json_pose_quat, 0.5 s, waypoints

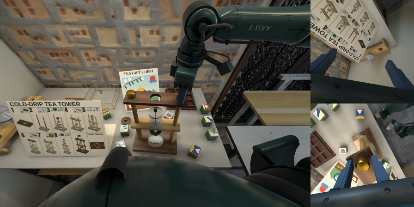R 357 -179 374, 0 0 -100, -82 58 0, 40. L 385 398 415, 43 19 -88, -42 91 -1, 107. Base. Head -15 48. Camera 105 -20 653, 65 -17 -74, -26 -97 0
{"right": {"position": [0.357, -0.179, 0.374], "rotation": [0.002, 0.460, -0.888, 0.000], "gripper": 0.040}, "left": {"position": [0.385, 0.398, 0.415], "rotation": [0.238, -0.211, 0.947, 0.050], "gripper": 0.107}, "base": [0.000, 0.000, 0.000], "head": [-0.261, 0.839]}

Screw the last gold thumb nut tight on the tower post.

{"right": {"position": [0.357, -0.179, 0.375], "rotation": [0.001, 0.453, -0.892, 0.000], "gripper": 0.018}, "head": [-0.264, 0.838]}
